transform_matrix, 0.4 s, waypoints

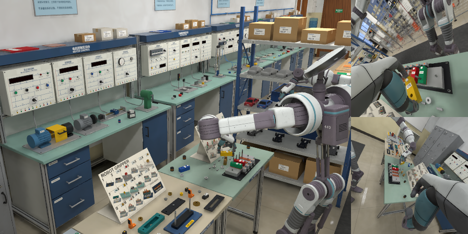R 597 -401 384, 0 0 -100, 17 99 0, 22, tips 24 29 133, 25 88 135, 9 54 92. L 529 246 148, 20 -10 -98, 46 89 0, 52, tips 21 -8 153, 22 -106 154, 9 -55 79. Base. Camera -1105 1653 1169, 81 -49 -34, -52 -86 0
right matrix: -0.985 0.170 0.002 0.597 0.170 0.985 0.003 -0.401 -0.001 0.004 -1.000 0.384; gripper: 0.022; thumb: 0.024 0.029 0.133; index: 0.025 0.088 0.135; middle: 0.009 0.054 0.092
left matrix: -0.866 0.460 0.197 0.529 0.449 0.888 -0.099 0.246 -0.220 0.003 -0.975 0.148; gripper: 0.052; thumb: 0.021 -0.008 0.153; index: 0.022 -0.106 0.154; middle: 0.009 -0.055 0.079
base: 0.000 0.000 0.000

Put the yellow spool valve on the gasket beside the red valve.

right matrix: -0.985 0.170 0.003 0.598 0.170 0.985 0.004 -0.401 -0.002 0.004 -1.000 0.384; thumb: 0.025 0.029 0.133
left matrix: -0.576 0.807 0.127 0.520 0.789 0.590 -0.172 0.195 -0.214 0.001 -0.977 0.181; gripper: 0.037; thumb: 0.022 -0.034 0.151; index: 0.024 -0.080 0.152
